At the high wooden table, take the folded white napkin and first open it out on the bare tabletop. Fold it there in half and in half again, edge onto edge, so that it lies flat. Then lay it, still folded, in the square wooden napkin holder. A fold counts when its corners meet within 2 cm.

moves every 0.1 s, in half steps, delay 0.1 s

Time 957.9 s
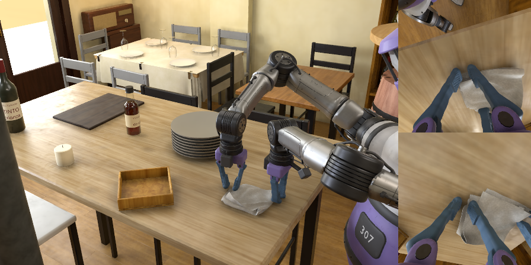C525 R518674512500600500590499457014e562599575 L551674495500600500443500418014e569604419

R503506501
R505506502500502500500
R509506505500506500500
R512506507500508500500
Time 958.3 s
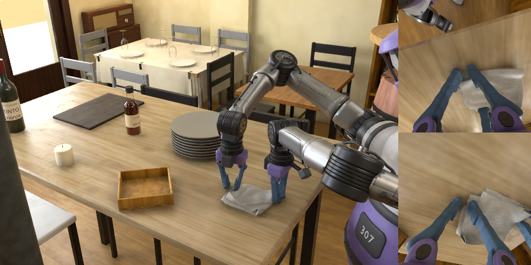C525 R518674512500600500590500456014e563599575 L551674495500600500443500418014e569604419

R513506509500508500500
R513506509500510500500
R512506507502510499500
R512506507502508499500
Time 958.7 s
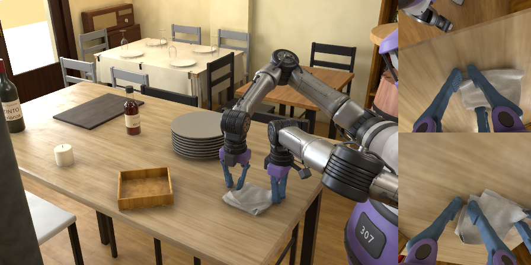C525 R521674513500600499587500450014e565599578 L551674495500600500443500418014e569604418

R512506506500506500500
R507506505499504498500
hold
hold
